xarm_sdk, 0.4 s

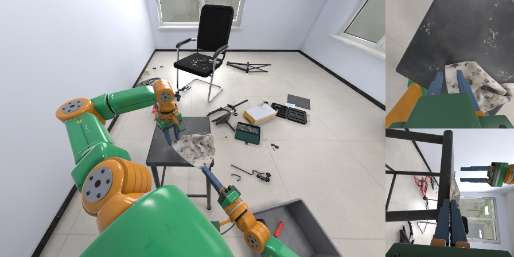R 280 168 653, 19 98 -8, 11 6 99, 2. L 268 338 690, 1 0 -100, 100 -6 1, 28. Head 46 49. Camera 107 58 1121, 46 47 -75, 72 -70 0
right.set_servo_cartesian([280.5, 168.4, 652.9, 94.8, -5.2, 168.7])
right.set_gripper_position(19)
left.set_servo_cartesian([268.5, 338.0, 690.3, 179.5, 0.2, 86.3])
left.set_gripper_position(295)
head.move(45.7, 48.6)

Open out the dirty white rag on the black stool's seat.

right.set_servo_cartesian([280.2, 168.7, 653.0, 94.7, -5.2, 168.7])
right.set_gripper_position(1)
left.set_servo_cartesian([264.9, 339.5, 663.9, 176.2, -0.2, 82.1])
